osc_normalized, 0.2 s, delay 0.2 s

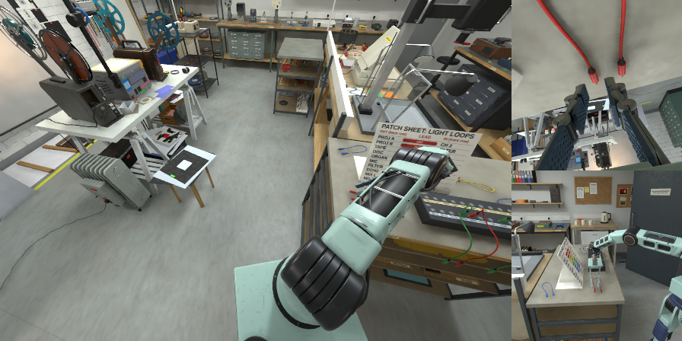R 377 -451 907, 26 59 -76, -91 41 0, 27. Base. Camera -3 122 1588, 64 -10 -76, -16 -99 0

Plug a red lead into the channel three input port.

[0.002, 0.003, -0.045, -0.010, 0.004, -0.013, 0.61, 0.000, 0.000, 0.000]
